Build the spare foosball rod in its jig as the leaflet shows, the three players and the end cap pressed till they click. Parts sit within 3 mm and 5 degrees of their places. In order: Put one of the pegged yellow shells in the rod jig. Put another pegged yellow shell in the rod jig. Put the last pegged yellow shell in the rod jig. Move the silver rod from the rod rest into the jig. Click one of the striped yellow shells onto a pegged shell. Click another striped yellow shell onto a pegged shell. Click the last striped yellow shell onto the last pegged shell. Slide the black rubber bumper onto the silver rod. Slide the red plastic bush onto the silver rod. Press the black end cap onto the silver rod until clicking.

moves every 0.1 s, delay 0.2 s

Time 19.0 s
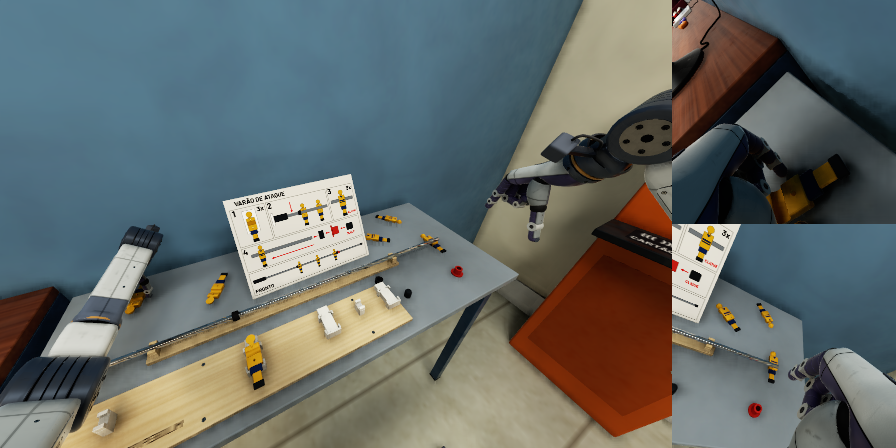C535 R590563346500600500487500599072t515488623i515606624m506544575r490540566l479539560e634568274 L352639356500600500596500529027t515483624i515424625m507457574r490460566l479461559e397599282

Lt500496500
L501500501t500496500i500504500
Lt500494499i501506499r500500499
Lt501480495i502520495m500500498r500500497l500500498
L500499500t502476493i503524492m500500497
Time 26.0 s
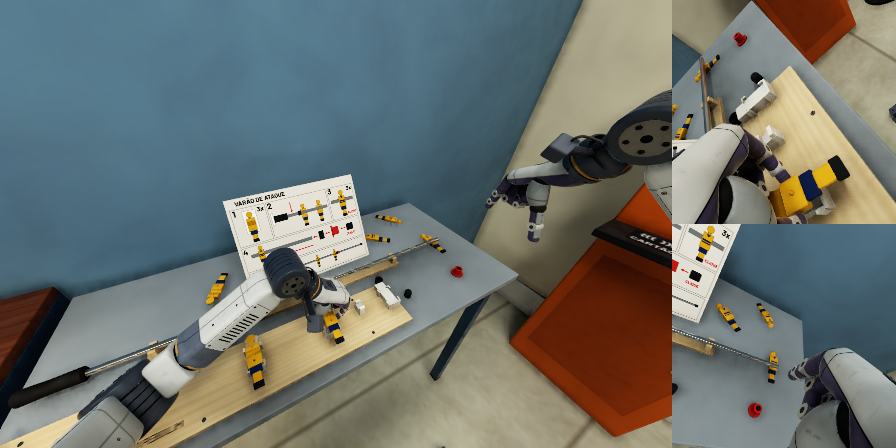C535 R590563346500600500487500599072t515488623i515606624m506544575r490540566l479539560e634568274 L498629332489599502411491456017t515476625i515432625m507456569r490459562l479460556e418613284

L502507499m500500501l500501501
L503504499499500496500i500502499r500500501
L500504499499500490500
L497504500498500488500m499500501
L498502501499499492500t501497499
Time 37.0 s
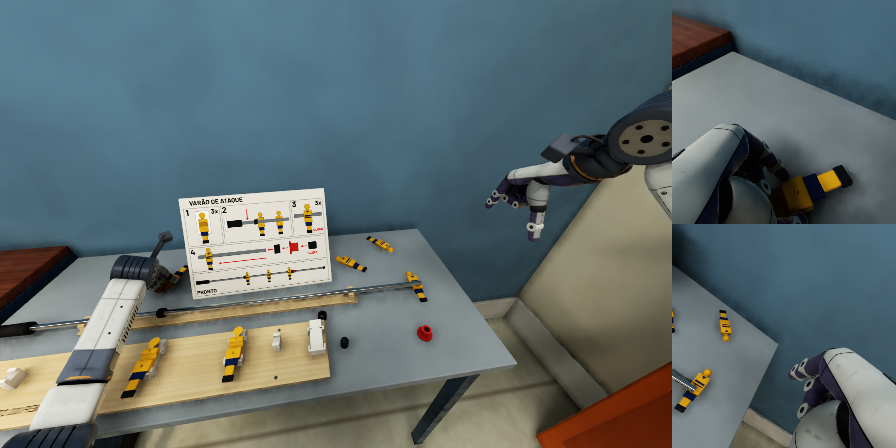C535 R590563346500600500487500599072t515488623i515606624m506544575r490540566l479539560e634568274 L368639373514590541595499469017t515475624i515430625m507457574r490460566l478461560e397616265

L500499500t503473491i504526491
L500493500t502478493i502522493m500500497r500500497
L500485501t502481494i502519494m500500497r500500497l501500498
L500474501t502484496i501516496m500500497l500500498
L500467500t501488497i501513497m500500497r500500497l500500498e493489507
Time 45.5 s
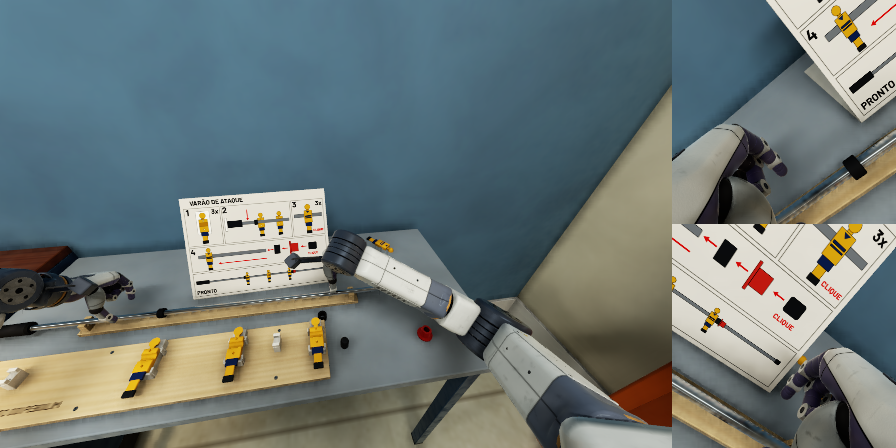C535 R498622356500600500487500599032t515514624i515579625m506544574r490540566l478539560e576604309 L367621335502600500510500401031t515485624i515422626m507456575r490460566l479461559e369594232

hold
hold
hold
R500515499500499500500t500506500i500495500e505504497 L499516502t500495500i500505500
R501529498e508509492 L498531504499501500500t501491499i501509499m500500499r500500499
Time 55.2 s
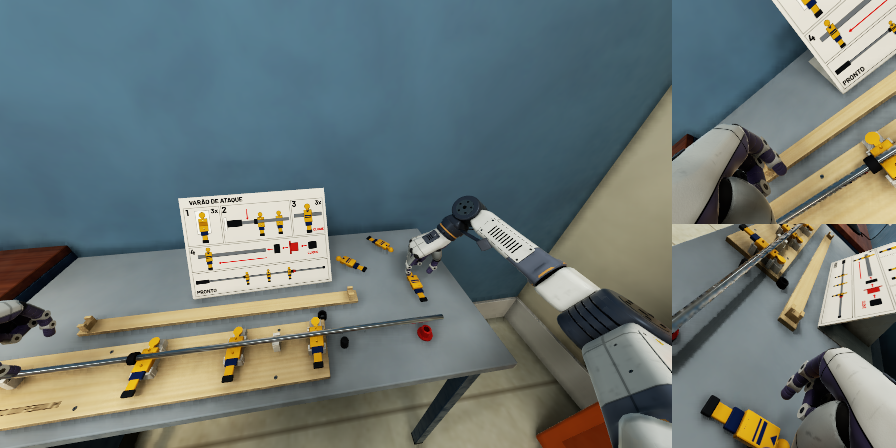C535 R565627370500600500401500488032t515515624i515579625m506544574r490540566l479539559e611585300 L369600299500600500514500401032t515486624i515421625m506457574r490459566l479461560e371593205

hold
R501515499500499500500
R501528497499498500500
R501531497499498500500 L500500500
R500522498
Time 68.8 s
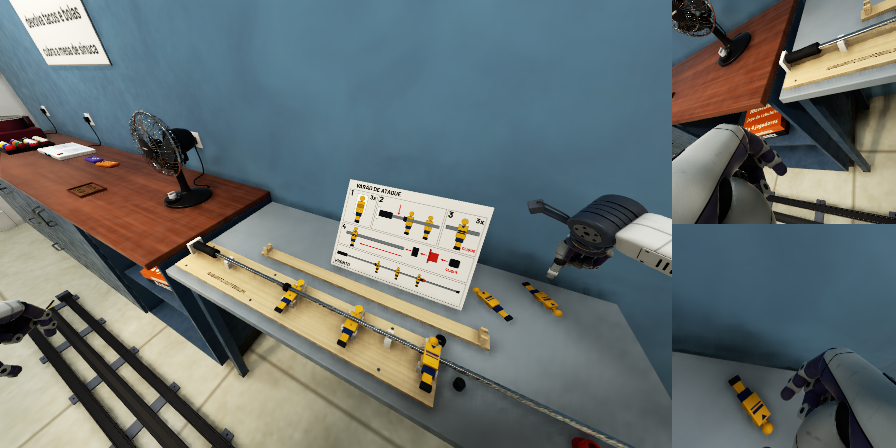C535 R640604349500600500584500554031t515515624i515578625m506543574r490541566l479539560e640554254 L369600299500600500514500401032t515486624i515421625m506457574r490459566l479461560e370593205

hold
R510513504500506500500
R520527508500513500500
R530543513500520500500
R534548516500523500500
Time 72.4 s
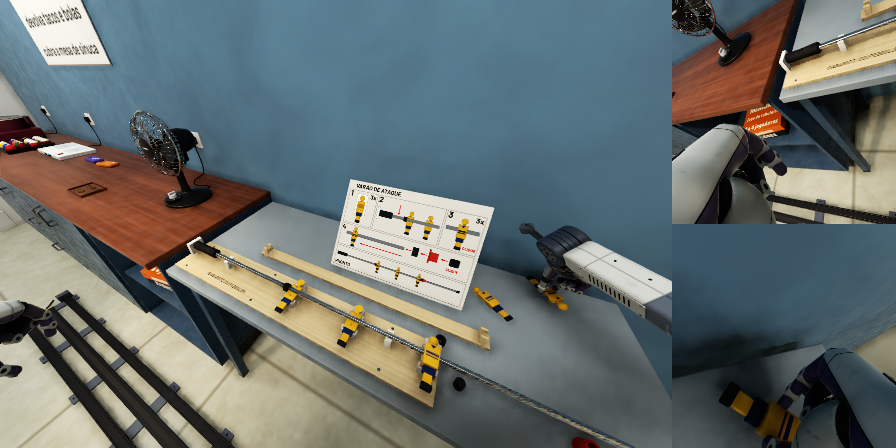C535 R657632357500600500598500518015t515525624i515566625m506543568r491540560l479540554e635574269 L369600299500600500514500401032t515486624i515421625m506457574r490459566l479461560e371593205

R501494500t500504499i500496499r499502500l500501500
Ri500496499m500501501l500500501
Rm500500502r500501501
Rt501508498i501492498
R497500492t501512497i502488497m500500499r500501499
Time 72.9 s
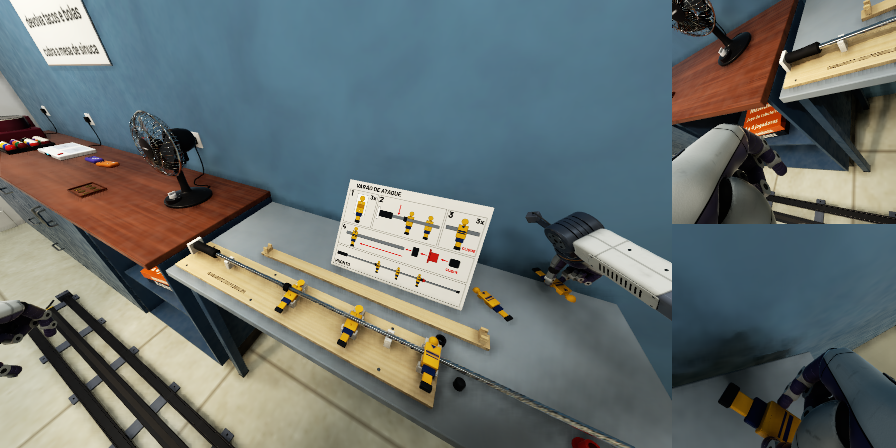C535 R656623357500600500598500518017t515524624i515568625m506544565r490542558l479541553e635572268 L369600299500600500514500401032t515486624i515421625m506457574r490459566l479461560e371593205

R493499479t501513497r500501498l500501499
R487496463500499500500t501513497i502486496m500501498
R478492450500496500500t501514497l500501499
R467490446500490501500m500500499r500500499l500500499e508431457
R455489449500484501500m500500499e501434460
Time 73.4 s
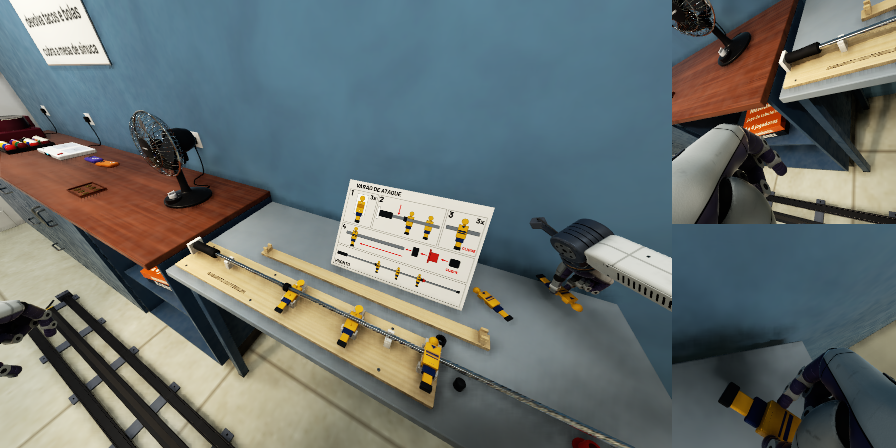C535 R653622347501600500598499519016t515525624i516567625m506545564r490543557l478542552e638565261 L369600299500600500514500401032t515486624i515421625m506457574r490459566l479461560e371593205

R444490463499477501500e496451470
R436491481499470501500t501512497i501488497e496472483
R433491501499466501500e499492495
R434489514499464501500t501511498i501489498
R435493519499463501500t501510498i502490498
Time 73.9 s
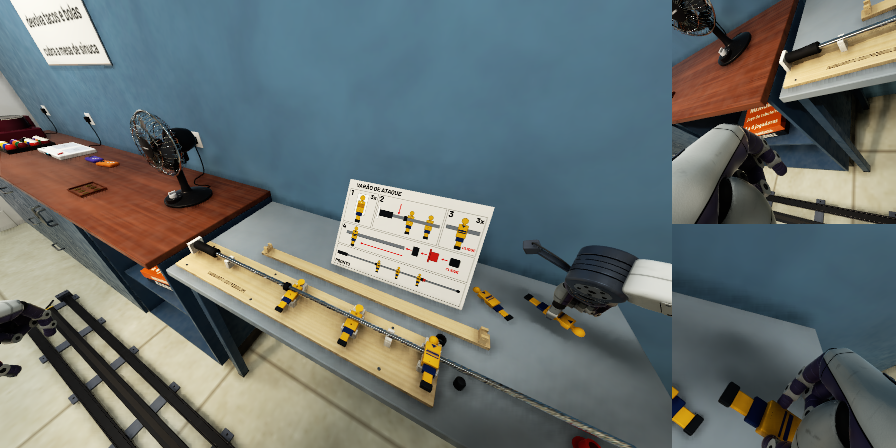C535 R628617329501600500585499553016t515525624i515567625m506545563r490543556l478542551e640539246 L369600299500600500514500401032t515486624i515421625m506457574r490459566l479461560e371594205

R434493521500462501500t501509499
R433494519500462500500t501506499i501493498
R433496516500463500500t500504499i500495499m500500501
R431498511500463500500t500503499i500497499m500499502r500500502l501499502
R429500507500463501500t500503500i500498500m500499504r500499503l501499503
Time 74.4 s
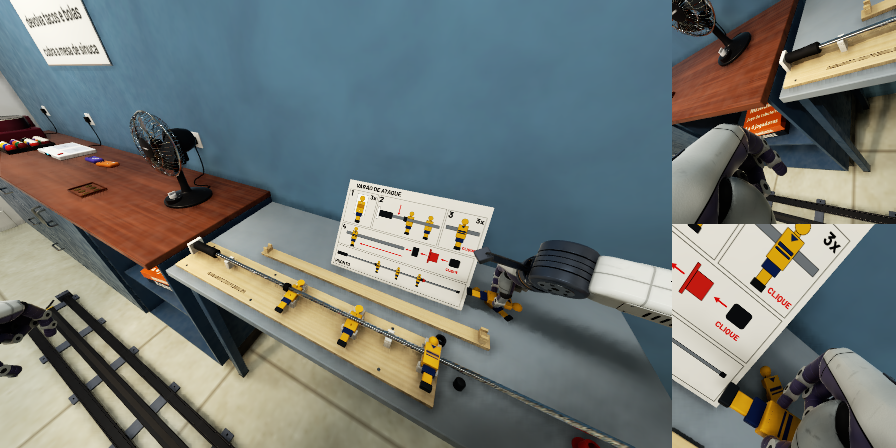C535 R595613338501600499538500593016t515525624i515567625m506545563r490543556l478542551e640549252 L369600299500600499514500401032t515486624i515421625m506457574r490459566l479461560e371593205

R429502503500464500500t500504499m500499504r500499503
R429505499500465500500t501507499i501493499m500500502
R431507495501466500500t501505499i501494499e479541534
R432508492500466501500
R431508489500466501500t500503500i500496499m500500501
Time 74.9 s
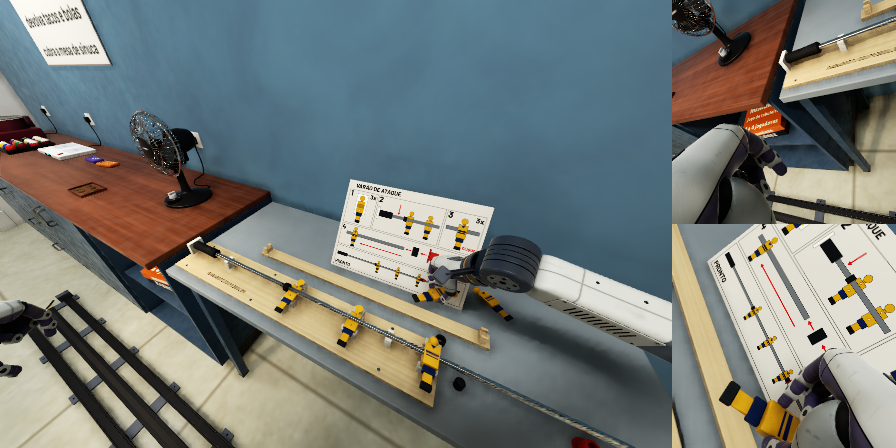C535 R561614340502600500477501597016t515525624i515568626m506544567r490542560l479541554e635574268 L369600299500600499514499401032t515486624i515421625m506457574r490459566l479461560e371593205

R431509486500466500500m500500502r500500501l500499501
R433509486501467500500t499502499i500497499m500500503r500499502l500499502
R435509487500469500500r500499502
R445507490500474501500t500502500i500498500m500500502r500499502l500500502
R458505492500479501500t501505500i501496500m500500502r500500502
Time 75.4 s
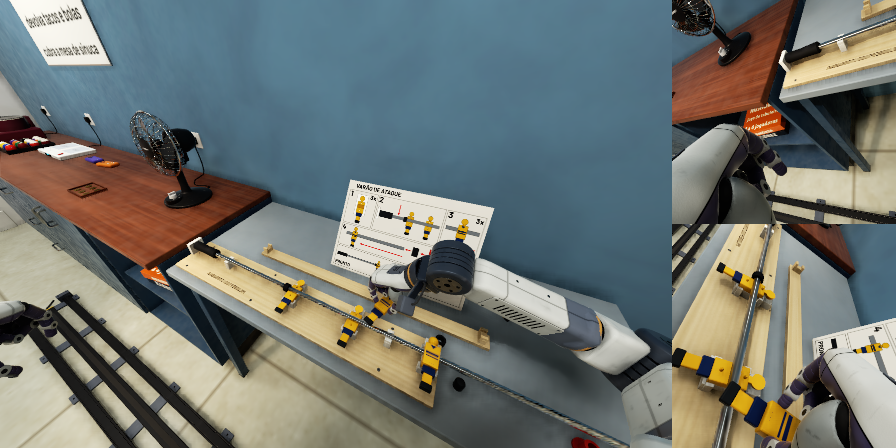C535 R530618335502600501431500572017t515524625i515568625m506544569r490541561l478540555e620592286 L369600299500600499514499401032t515486624i515421625m506457574r490459566l479461560e371593205

R474503495500486501500t501509498i501491498m500500501r500501500l501500500
R489502498t501510498i501490498m500500497r500500497l501501498
Rt501506499i501493498r500500497
Rt500505499i501495499m500500497r500500497l500500498
Rt500504499i500496499r500501499l500500499
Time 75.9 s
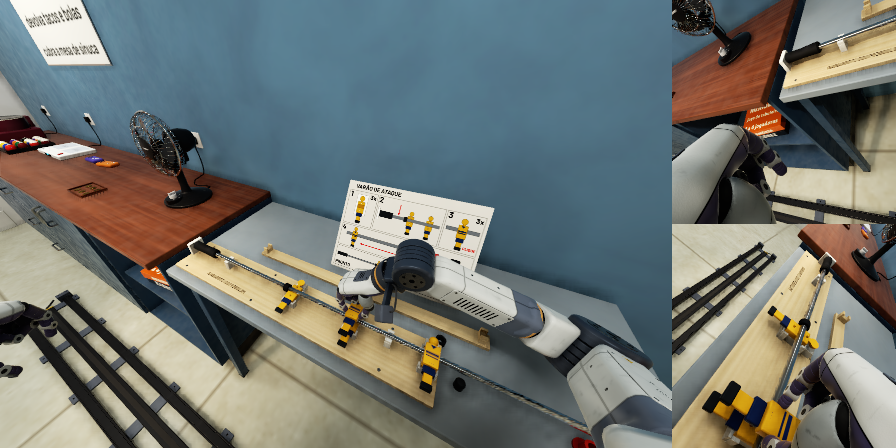C535 R512621331501600501412500548015t515525624i515567626m507544569r490541561l479540555e607598295 L369600299500600499514500401032t515486624i515421625m506457574r490459566l479461560e371593205

R500501500t500503499i500497499m500500501r500500501l500500501
R498506498502499499500t500502500i500498500m500500502r500500502
R496511496503498499500m500500503r500500503l500499502
R497514496502498499500t500506499i500494499r500500501
R499513499t500505499i500495499m499500500
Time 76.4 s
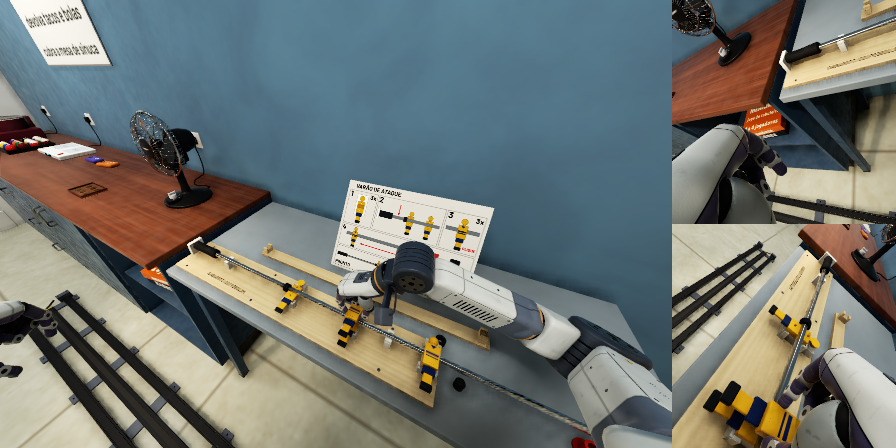C535 R512622331501600502412500548017t515524624i515568625m507543568r490541561l479540555e607598295 L369600299500600500514500401032t515486624i515421625m506457574r490459566l479461560e371593205

R500512500t500503499
R499509500i501497499m500501500
R499505500t500502500m500500501r500500501
Ri500498500m500500502l500500501
Rt500505499i500496499
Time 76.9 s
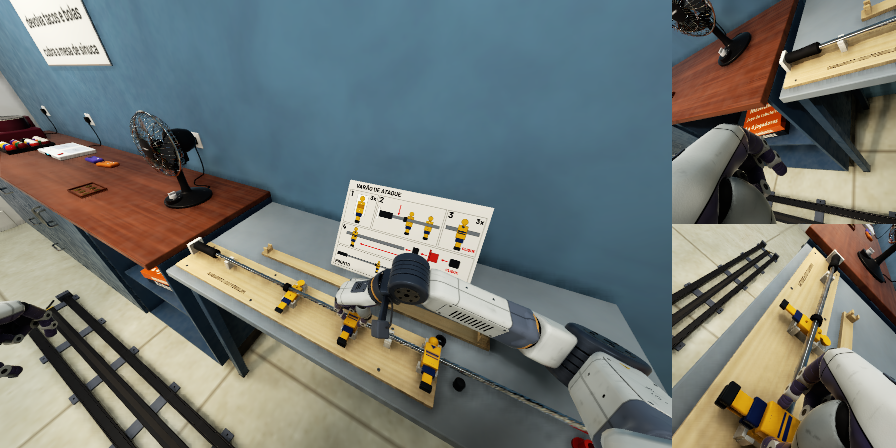C535 R511628330502600504411500546017t515524624i515567625m506544569r490541562l479539556e607601293 L369600299500600500514500401032t515486624i515421625m506457574r490459566l479461560e371594205

Rt500508499i500495499m500500499r500500499l500501499
Rt500505499
Ri501496499
R500502500t500510498i501492498
R500503500t501516496i502486496m500501498r500501498l501500499
R500504500t502522494i503481494m500500497r500500497l500501498
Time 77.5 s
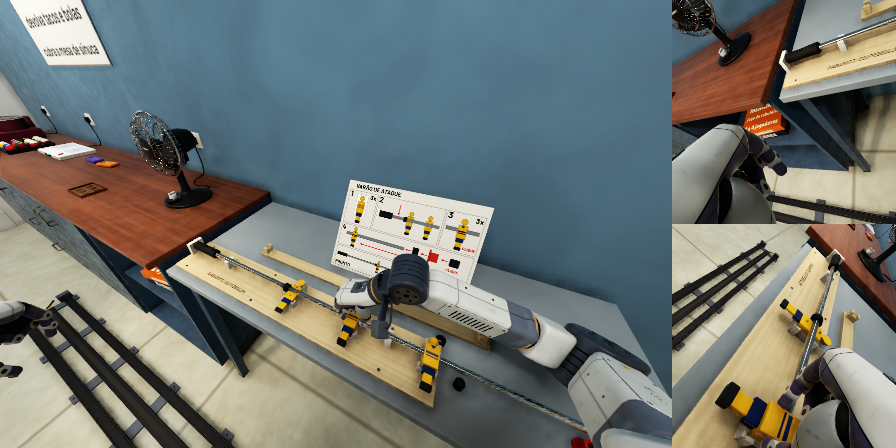C535 R511628331502600504411500546016t515524624i515567625m506543569r490541562l478540556e607601293 L369600299500600500514500401032t515486624i515421625m506457574r490459566l479461560e371594205

R500505500i503480494m500500497r500500497
R500505500m500500497r500501497l500501498
R500505500i503481494m500500497l500501498
R500503500t502520494m500501498r499501498
R500499501t502519495i503482495m500501498r499501498l500500498
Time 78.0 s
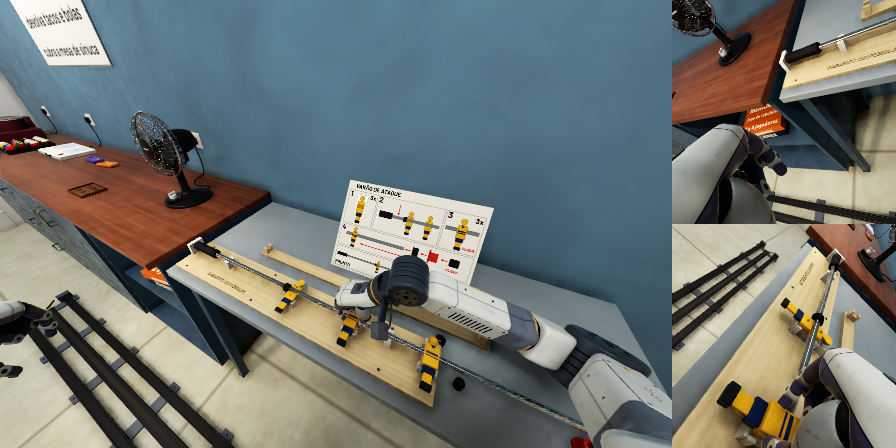C535 R511629331502600504411500546015t515525624i515566625m506544565r490542558l478541553e607601293 L369600299500600500514500401032t515486624i515421625m506457574r490459566l479461560e371594205

R500497501
R499495500
Rt501518495i502484495
Rt501516496i502486496
R500498500t500513497i501488497
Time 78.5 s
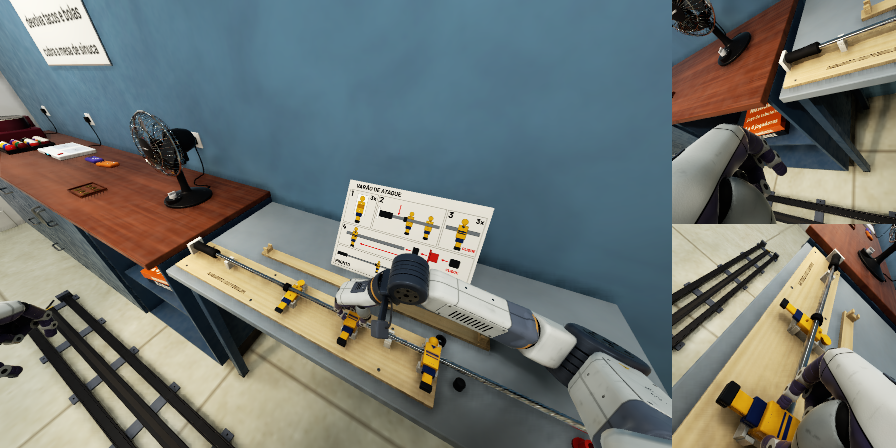C535 R511628331502600504411500546016t515525624i516566625m506545563r490543556l478542551e607601293 L369600299500600499514500401032t515486624i515421625m506457574r490459566l479461560e371593205

Rt500512497i501489497
Rt501511497i501490497
Rt501510498i501491498
Rt501506499i501495499
R499500500t500501500i500499500
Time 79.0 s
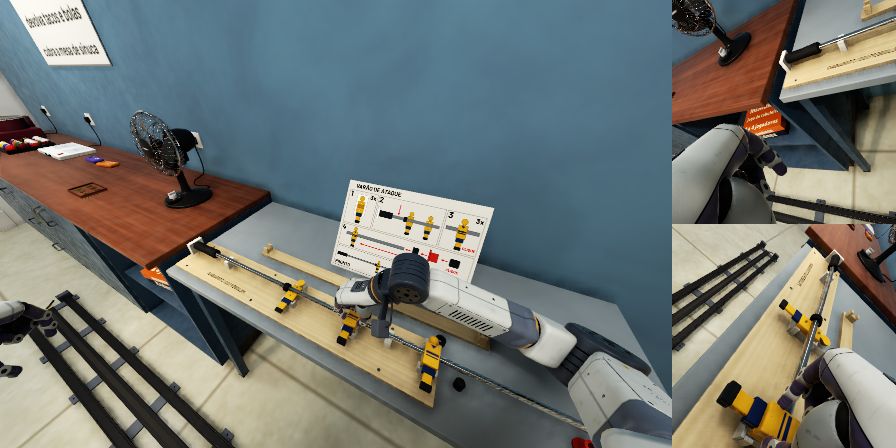C535 R511628331502600504411500546016t515524624i515566625m506545563r490543556l478542551e607601293 L369600299500600500514500401032t515486624i515421625m506457574r490459566l479461560e371593205

R499501500t500499500i500502500
Rt500497500i500504500
R500497500t500493500i500509500m500500502r500499501l500499501
R500487499t500490500i500510500m500499506r500499502
R504477499500499500500t500495500m500498507r500498506l501498505
R513471500500497500500m500499507r500499504l501499504
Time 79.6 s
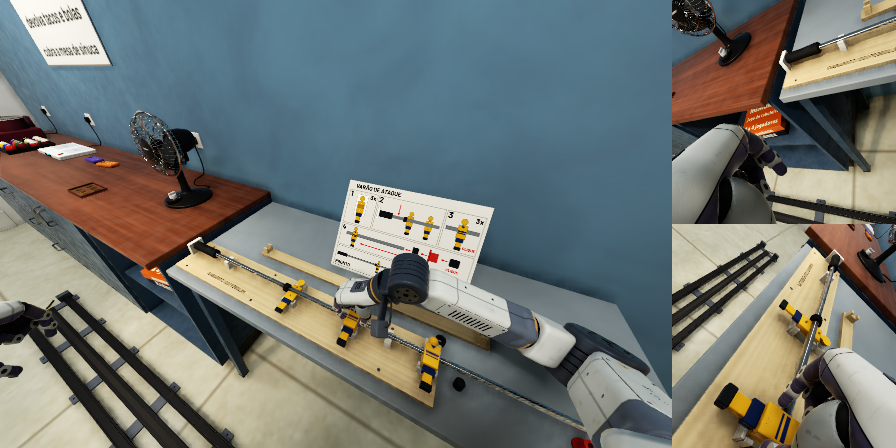C535 R510628331502600504411500546021t515521625i515570626m506545563r490543556l478542551e607601294 L369600299500600500514500401032t515486624i515421625m506457574r490459566l479461560e371594205

R528474502500493500500m500500505r501498504l501498504
R547486503499489500500m500500504r500498503l501499503
R562498504499486500500m500500502r500499503
R568504504499484500500l500500502
R567504503499484501500r500501502
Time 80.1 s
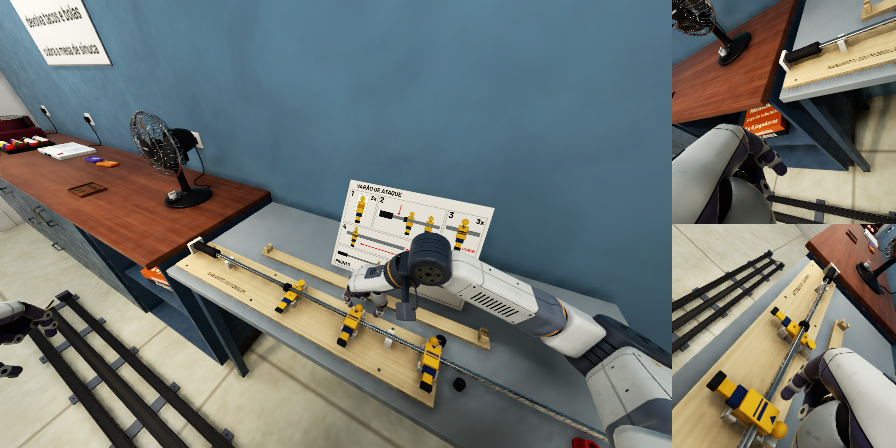C535 R520617331502600504408500538031t515515625i515579626m506543573r490539562l479539557e615593291 L369600299500600500514500401032t515486624i515421625m506457574r490459566l479461560e371594205

R567505503499484500500l500500501
R567505503499484500500l500501501
R568505503499484500500r500500501
R569504503499484500500
R570503503499484499500
